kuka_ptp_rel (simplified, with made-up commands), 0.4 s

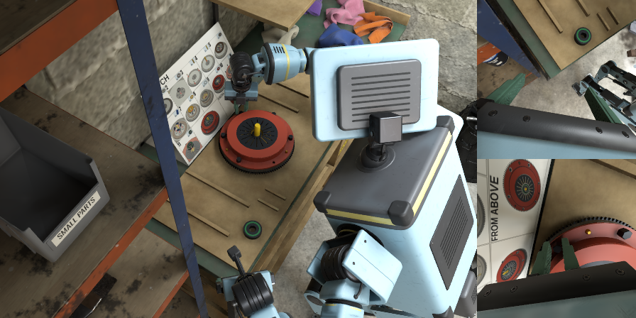R joints 131 19 -91 64 -84 94 -76, 640 -138 71, 0 0 -100, -86 -51 0, 21. L joints 149 115 -79 138 119 -93 -15, 289 398 154, 33 -35 -88, -72 -70 0, 110. Torso joints 301. Base. Camera 89 723 1237, 31 -48 -82, -84 -55 0

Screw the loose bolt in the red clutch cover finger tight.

R: PTP_REL {A1 -0.32, A2 -0.49, A3 0.58, A4 -0.80, A5 -0.50, A6 0.33, A7 -14.83}
